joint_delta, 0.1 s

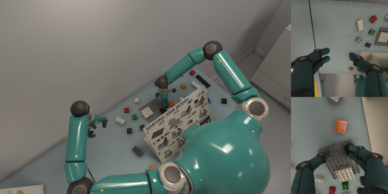R joints 121 41 -114 99 -73 55 93, 464 -61 859, 0 0 -100, -94 34 0, 45, tips 0 -32 145, 12 31 146, -12 31 146. L joints 101 89 -67 99 -74 99 -55, 464 365 1064, 0 0 -100, -1 -100 0, 49, tips 0 34 145, 12 -32 146, -12 -32 146. Torso joints 449. Base. Camera 4 304 1932, 46 -24 -86, -59 -80 -9

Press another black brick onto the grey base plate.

R495509493473515503553499t500500500i500499500m500500500 L500500500500500500500501t500500500i500500500m500500500
